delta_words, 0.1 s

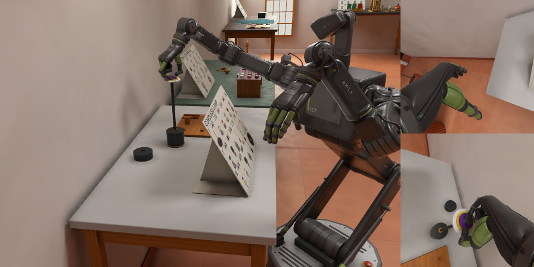R -131 409 1535, 1 100 1, -77 1 -64, 21, tips 17 23 106, 17 73 107, 7 44 70, -9 40 63, -21 39 57. L 212 411 951, 0 100 0, 82 0 57, 96, tips 15 12 123, 21 -106 124, 4 -106 125, -13 -107 122, -28 -104 102. Base. Camera 708, -1 40 92, 100 3 0

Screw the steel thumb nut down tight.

R left 2 near 1 ccw 26 close 1t500500500i500499501m500500503r500500501l500499502 L right 0 B500500500
